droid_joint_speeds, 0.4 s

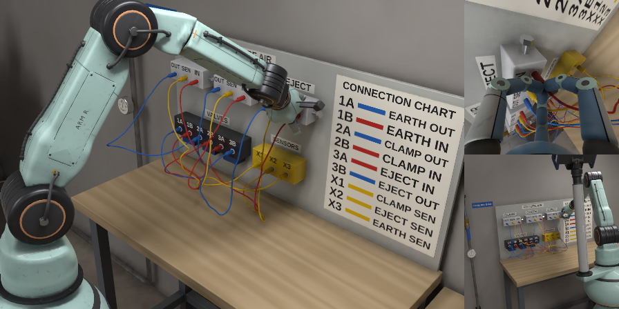R joints 18 20 97 71 31 112, 646 -89 323, 73 25 -63, -68 20 -71, 2, tips 0 -6 130, 9 7 132, -8 5 133. Torso joints 280. Base. Camera -397 -860 880, 64 61 -46, 69 -72 0

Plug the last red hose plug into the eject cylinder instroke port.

[0.02, -0.08, 0.13, 0.08, 0.00, -0.10, 1.00, 0.000, 0.000, 0.000, 0.000, 0.000, 0.000, 0.000, 0.000, 0.000, 0.000, 0.001, 0.000, 0.000]
